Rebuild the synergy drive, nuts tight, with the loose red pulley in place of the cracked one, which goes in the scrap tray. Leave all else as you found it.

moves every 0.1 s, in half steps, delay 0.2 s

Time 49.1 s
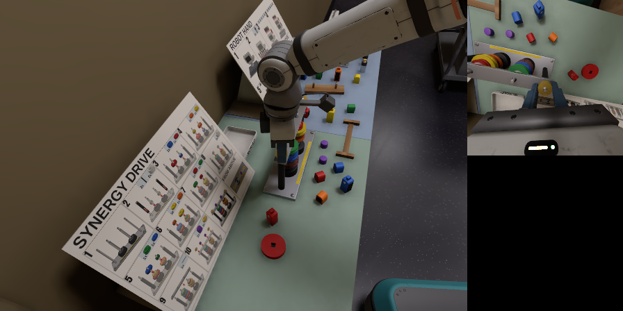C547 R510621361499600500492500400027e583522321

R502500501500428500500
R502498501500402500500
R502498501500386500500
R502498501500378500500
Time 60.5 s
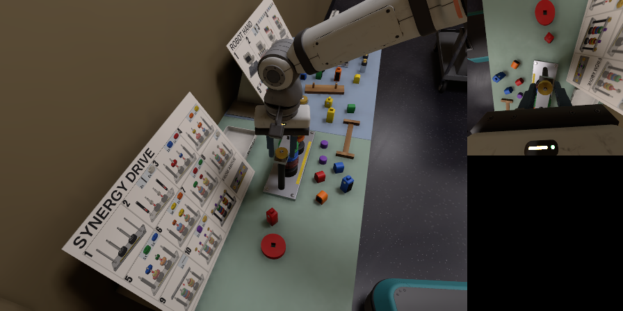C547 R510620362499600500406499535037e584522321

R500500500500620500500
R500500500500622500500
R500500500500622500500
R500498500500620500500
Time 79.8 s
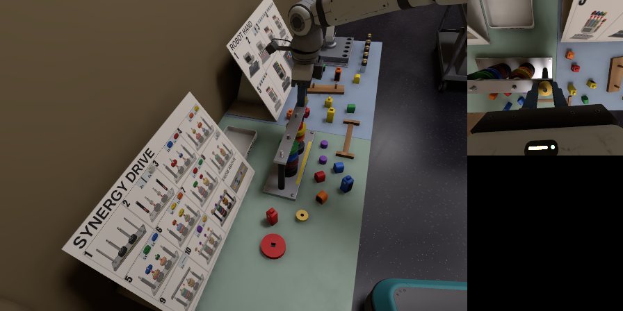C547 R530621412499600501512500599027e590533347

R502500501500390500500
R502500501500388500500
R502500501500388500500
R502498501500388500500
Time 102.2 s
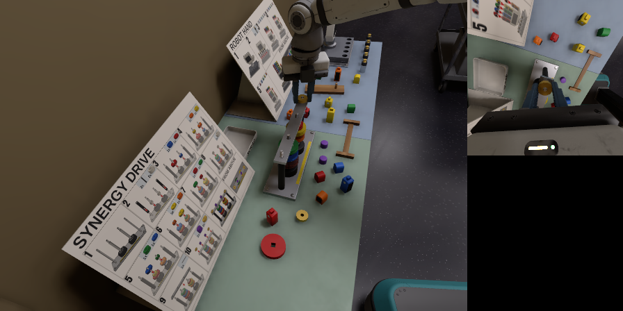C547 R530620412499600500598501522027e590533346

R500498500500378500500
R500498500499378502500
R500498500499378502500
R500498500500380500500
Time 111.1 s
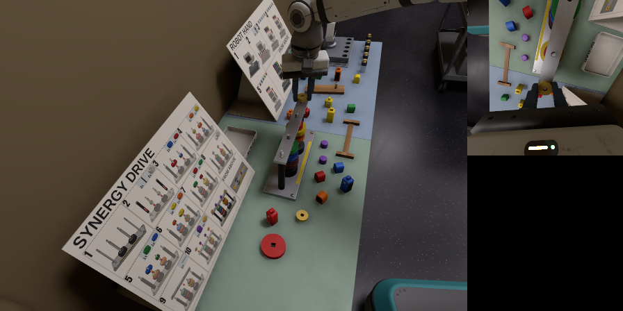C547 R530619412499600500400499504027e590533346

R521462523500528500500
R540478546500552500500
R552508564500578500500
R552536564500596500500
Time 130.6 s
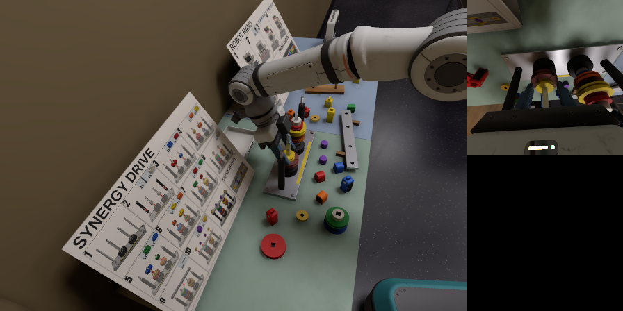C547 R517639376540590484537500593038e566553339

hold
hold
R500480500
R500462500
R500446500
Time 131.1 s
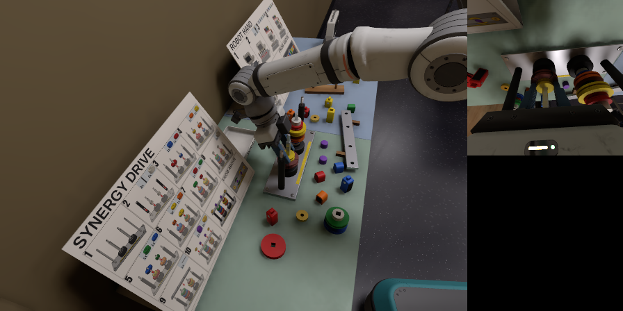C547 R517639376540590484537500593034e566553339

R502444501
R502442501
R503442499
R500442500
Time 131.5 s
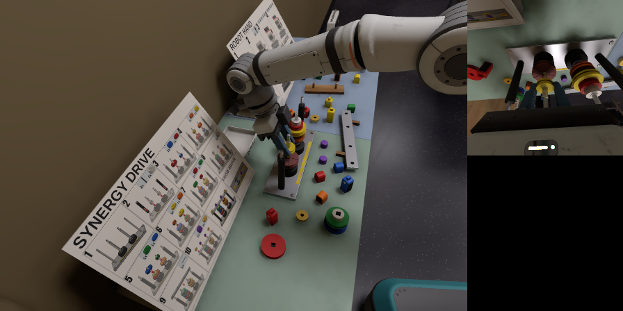C547 R517629376539591484537500593034e568549337

R501444496
R503452477
R509462452
R513478419
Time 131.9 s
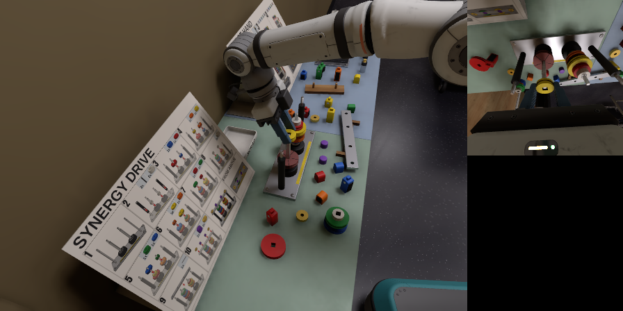C547 R517617376539591484537500593034e570544335

R517490399
R520500387
R520508385
R520518385
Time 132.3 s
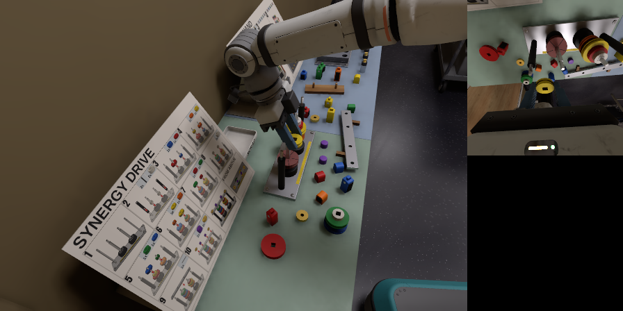C547 R520614359540591484537500593034e574532325

R520528387
R517540393
R516552401
R514570411
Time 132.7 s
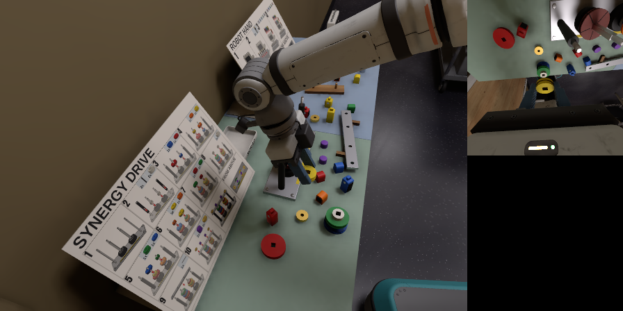C547 R523618337540590484537500593034e577525314

R514582424
R511596442
R508604460
R503602476
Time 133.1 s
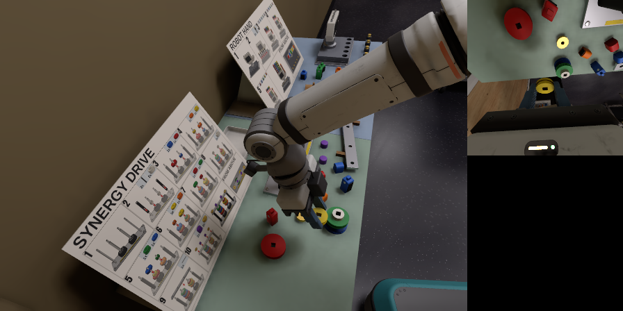C547 R526633320540590484537500593034e573527308

R501588487
R501562496
R501540498500500500518
R500518500
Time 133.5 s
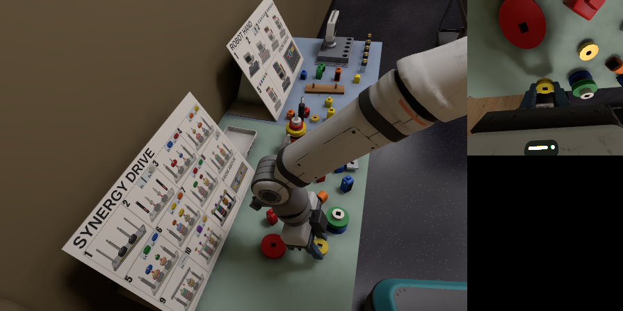C547 R526652315540590484538500593034e566535309

hold
R500500500
hold
hold
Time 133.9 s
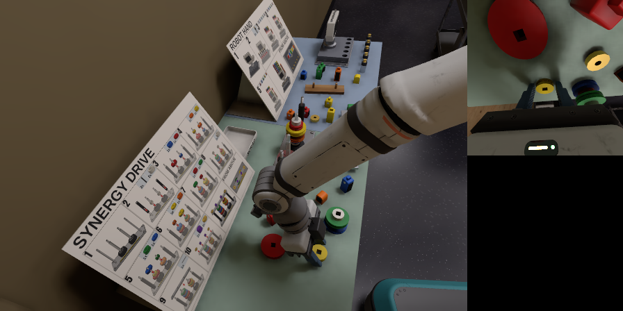C547 R526656315540590484538500593051e565536309

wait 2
R500476500500500500520
R499448502
R499414508
R500396517
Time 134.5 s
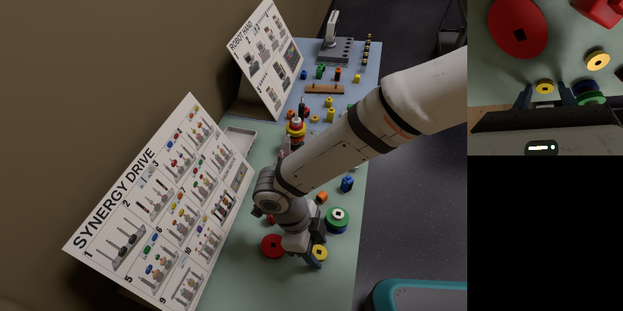C547 R526653315540590484538500593052e567534308

R495388535
R492392553
R488406573
R486420589
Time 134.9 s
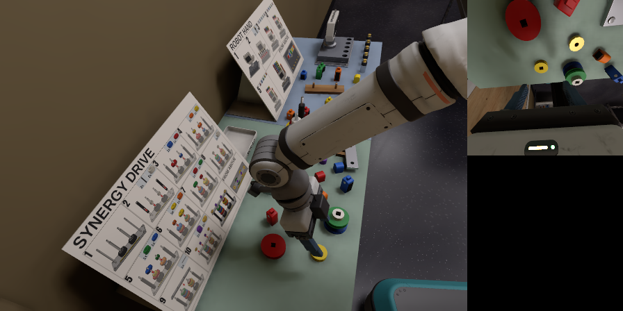C547 R526633320540590484538500593072e575525309

R483438601
R481452611500500500500
R481468617
R480480619
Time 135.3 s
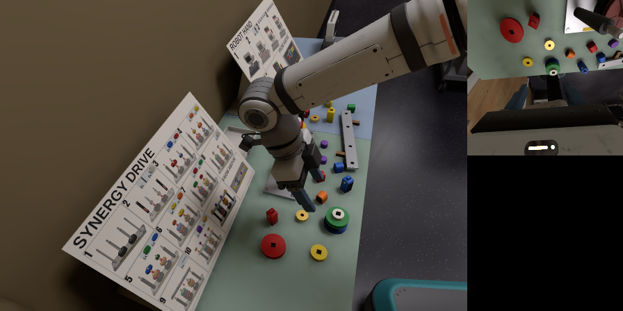C547 R523617337540590484538500593072e577526317

R481490622
R480498619
R483510607
R486522587
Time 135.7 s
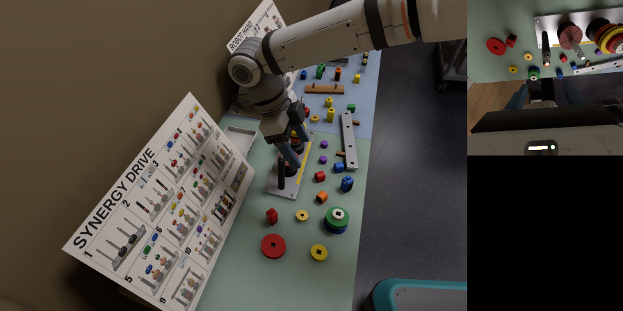C547 R520613361540590483538501593072e573536329

R492542551
R496560520
R499572502
R500574500
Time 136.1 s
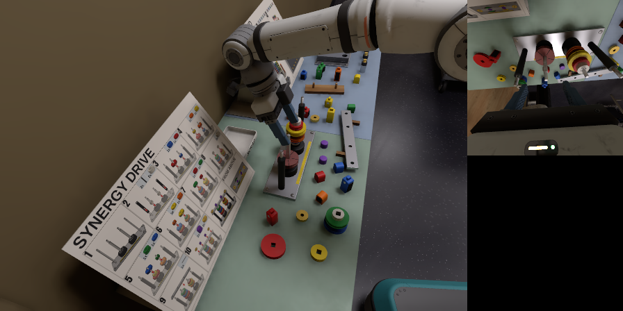C547 R517619376540590483538500593072e569547337

R500576500
R500572500
R501562498
R500548500
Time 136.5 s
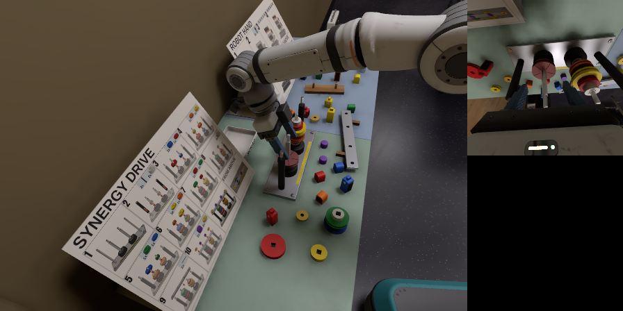C547 R517634376540590484538500593072e567552338

R500528500
hold
hold
R500498500500500500460
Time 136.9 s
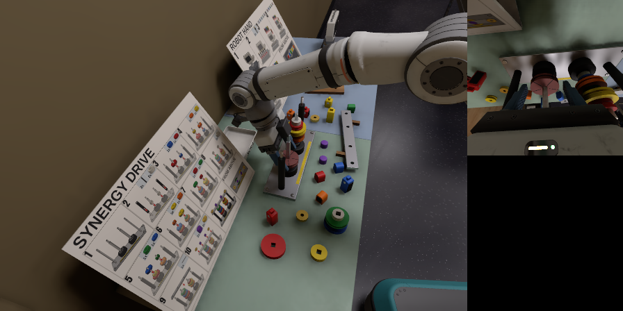C547 R517642376540590484538500593072e566555339

R500500500500500500460
R500500500500500500460
R500498500500500500460
R500498500500500500460
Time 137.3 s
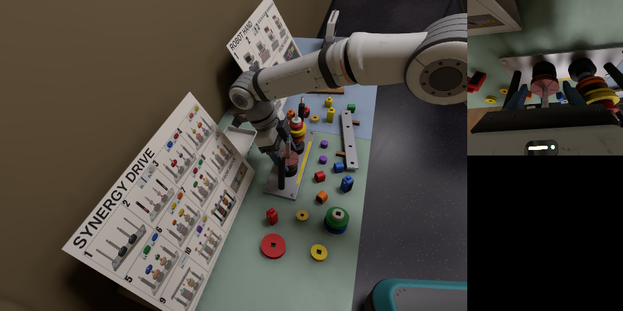C547 R517642376540590484538500593063e566555339

R500500500500500500490
R500500500500500500490
R500500500500500500490
hold
hold
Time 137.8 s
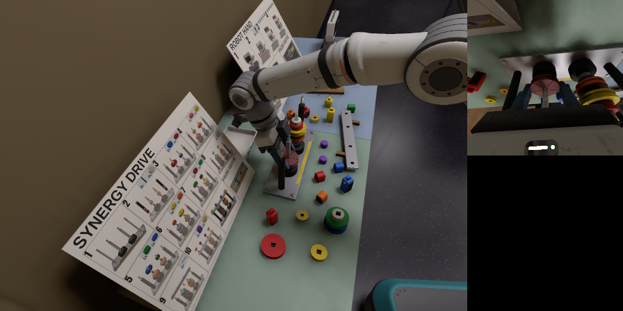C547 R517642376540590484538500593056e565555339

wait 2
R500480500
R500458500
R500442500
R500440500
R500442500
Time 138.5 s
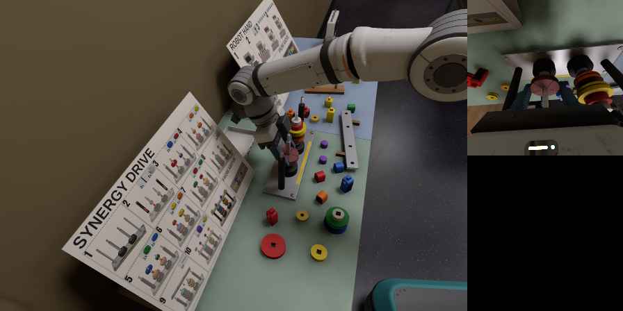C547 R517636376540590484538500593056e567552338

R500440500
R500438500
R500438500
R495442507500502500500
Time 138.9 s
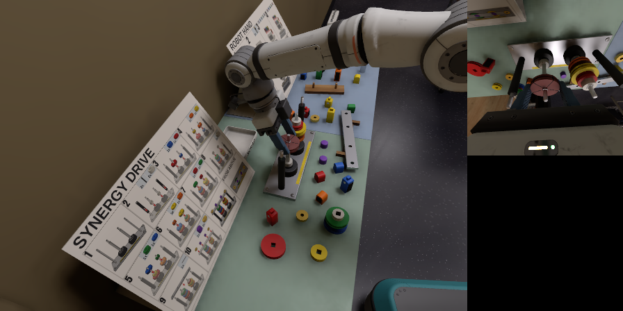C547 R517624376540590484538500593056e569548337

R487450512500510500500
R470466520500540500500
R459484527500570500500
R456498528498590499500
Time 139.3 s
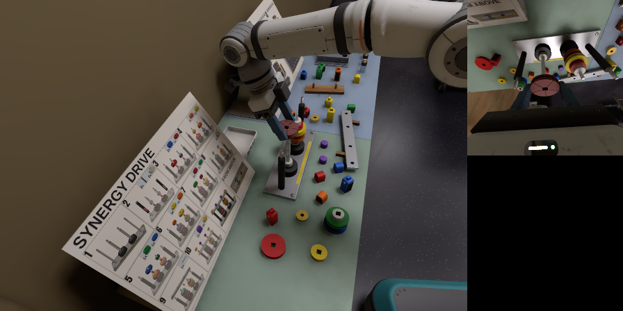C547 R514614378538591480547500588056e568550339

R457502526497596501500
R461502521499598502500
R461502523500598500500
R461502523500596500500
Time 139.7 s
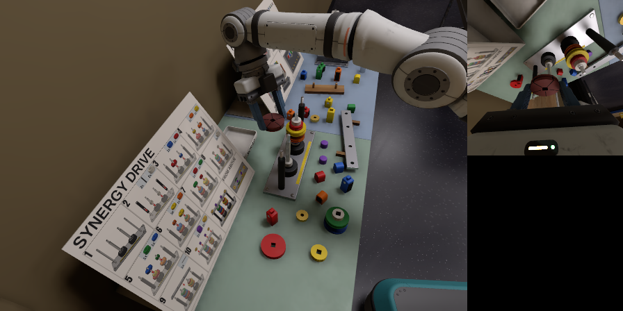C547 R506613384518590461590501543056e568565349

R460506525499596502500
R462506525499596502500
R464504526499598502500
R463508528502598501500
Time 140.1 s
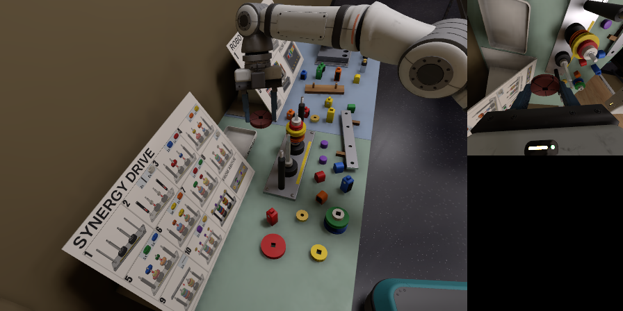C547 R498614388490590457598501479056e573559352

R464510531502598501500
R465512533502596501500
R465516538502596501500
R463524539502596501500
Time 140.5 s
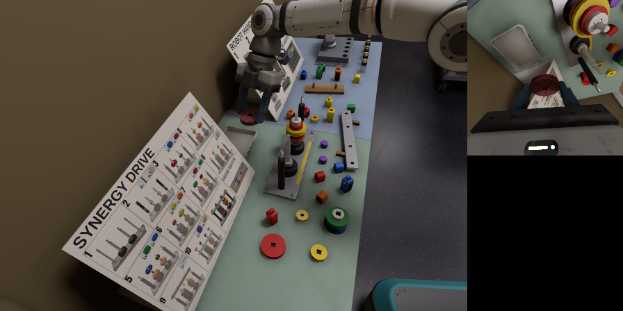C547 R491616395466590472564501423056e578548349

R462534541502592501500
R458558541502564501500
R455584542502534501500
R462608534500512500500
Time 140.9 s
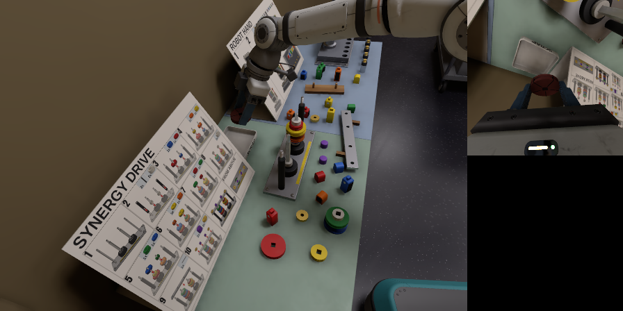C547 R483623403456589496510500401056e577547347

R475614524
R489604511
R494588504
R498562499
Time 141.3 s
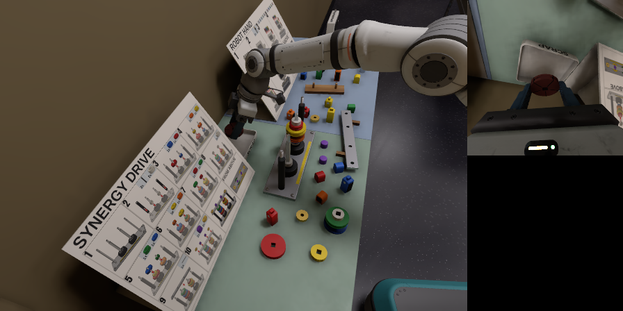C547 R478644408456590498505500400056e570564352

R501542498502500501516
R503520499
R503508499
hold
